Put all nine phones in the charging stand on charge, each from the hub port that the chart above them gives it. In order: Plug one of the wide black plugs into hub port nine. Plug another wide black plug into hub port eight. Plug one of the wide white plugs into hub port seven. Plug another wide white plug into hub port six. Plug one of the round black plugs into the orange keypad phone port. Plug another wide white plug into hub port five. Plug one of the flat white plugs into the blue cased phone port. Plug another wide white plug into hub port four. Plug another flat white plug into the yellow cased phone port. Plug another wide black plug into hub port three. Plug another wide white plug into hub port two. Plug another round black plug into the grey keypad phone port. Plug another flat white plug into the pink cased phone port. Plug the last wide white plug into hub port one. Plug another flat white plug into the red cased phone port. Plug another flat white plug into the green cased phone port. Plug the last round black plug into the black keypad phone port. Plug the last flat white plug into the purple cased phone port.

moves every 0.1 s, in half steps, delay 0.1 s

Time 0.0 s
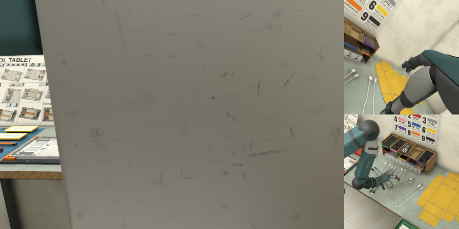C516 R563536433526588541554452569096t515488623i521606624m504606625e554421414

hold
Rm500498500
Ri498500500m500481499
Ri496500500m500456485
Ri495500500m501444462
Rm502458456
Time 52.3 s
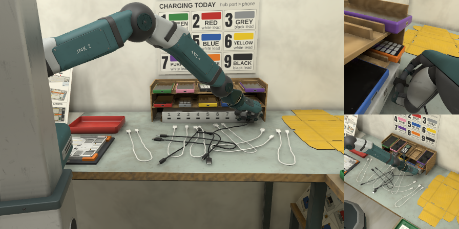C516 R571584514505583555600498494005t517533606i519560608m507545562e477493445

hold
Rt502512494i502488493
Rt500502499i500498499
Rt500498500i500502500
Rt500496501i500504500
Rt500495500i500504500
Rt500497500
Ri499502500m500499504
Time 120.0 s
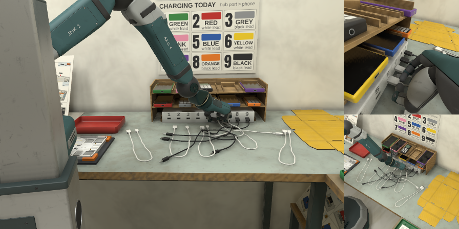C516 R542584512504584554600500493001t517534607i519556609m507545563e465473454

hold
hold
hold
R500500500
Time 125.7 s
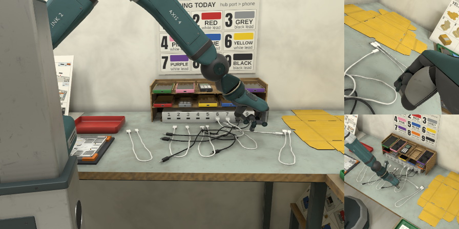C516 R558572456504596527599500485000t521544581i517547624m506544575e464462430

R501552499
R500542500
R499526499
R499512499
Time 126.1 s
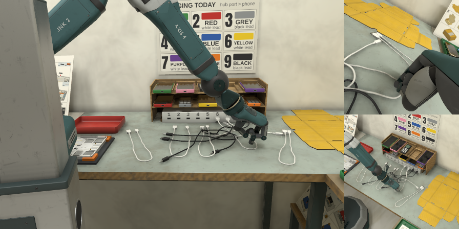C516 R559583456504596527599500485000t521544580i517547624m506544575e470468431

hold
hold
R500502497500500500500
R498502493500502500500
R497500489
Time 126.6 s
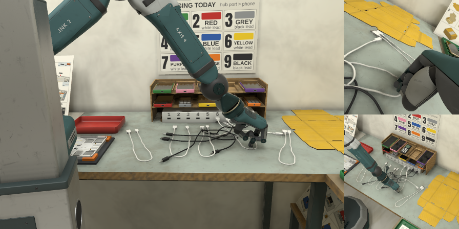C516 R559584456504596527599500485000t521544580i517547624m506544575e470469431

R495500487500502500500i500503501
R495500487500502500500
R497502489
R497502489500502500500i499503501
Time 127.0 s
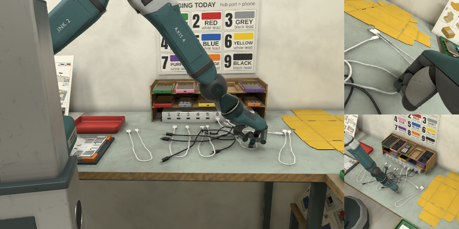C516 R558584454505596527599500483000t521544580i518547624m506544575e470468431

R497502489
R498502487500502500500
R498502487
R498502487500502500500
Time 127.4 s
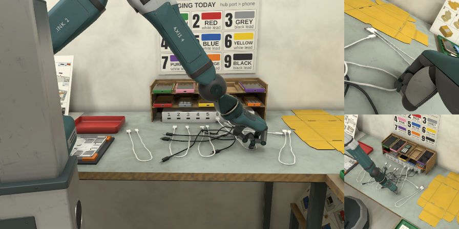C516 R557584452506596527598499482000t521544580i517548624m506544575e469467430

R498502487i499503501
R497502486500502500500
R500500500500500500500
hold
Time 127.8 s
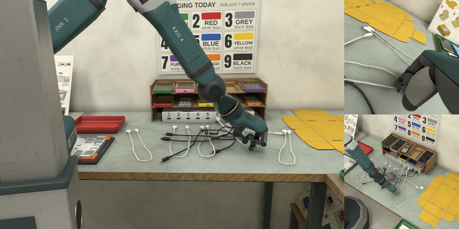C516 R557584450506596527598499481000t521544580i517547624m506544575e469467429

hold
hold
hold
hold
R501502499501502501500
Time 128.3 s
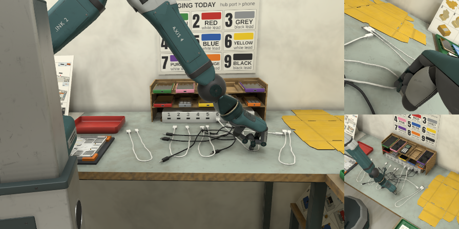C516 R557584450506596527598499481000t521544580i517548625m506544575e469467429

R500504494
R498504490
R497504489499502501500
R500502503500500500500
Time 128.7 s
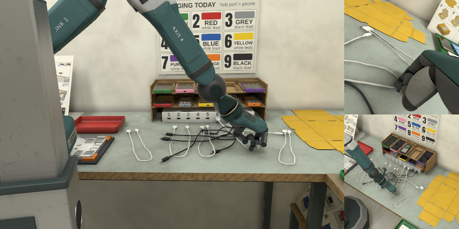C516 R557584449506596527598500480000t521544580i517547624m506544575e469467429

hold
Ri499504501
Ri499504501
hold
Ri499505502
R498502496i499506502
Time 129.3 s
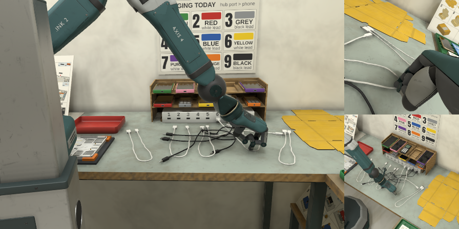C516 R557584449506596528598500480000t521544580i517547624m506544575e469467429

R495502487499502501500
R494502480
R492502476499502501500
R492502476500504500500
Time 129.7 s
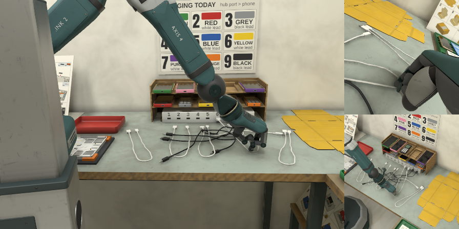C516 R556584448506596527598500479000t521544580i517548624m506544575e469466428

R494502475500504500500
R494502478i498506502
hold
Ri498506502
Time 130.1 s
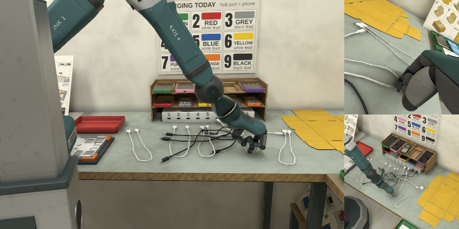C516 R555584445506596527597500477000t521544580i518547624m506544575e468465426

R500504497
hold
R500504500
R503504506
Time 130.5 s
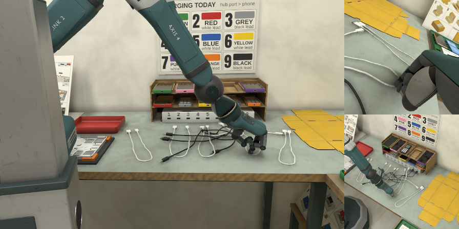C516 R555584443506596527597500477000t521544580i517548625m506544575e468465426

R504504507
Ri499504501
hold
R499504501
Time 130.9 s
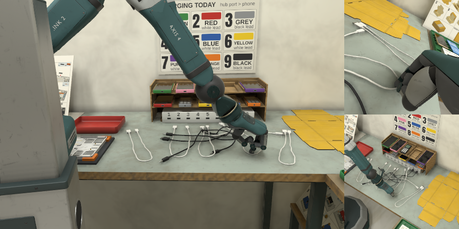C516 R555584444506596527597500477000t521544580i517550625m506544575e468466426

hold
R499504499i499502501
R500504494
R498504490
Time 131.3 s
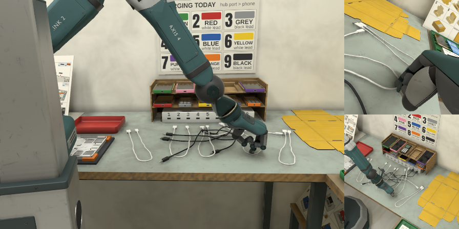C516 R555584444506596527597500477000t521544580i517550625m506544575e468466426

R499502501i499501500
hold
hold
hold
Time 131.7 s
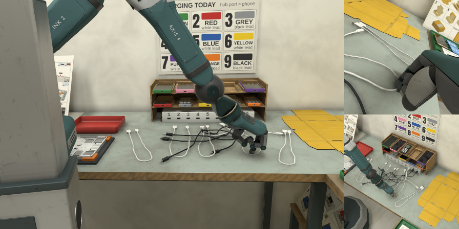C516 R555584444506596527597500477000t521544580i517550625m506544575e468466426

Ri500499500
hold
R500504497i500499499
R498502490500502500500
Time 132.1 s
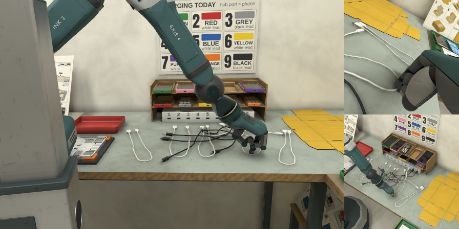C516 R555584444506596527597500477000t521544580i517549625m506544575e468466426

R498500487i500499499
R500500492i499505501
R500500497i500499500
Ri499505502
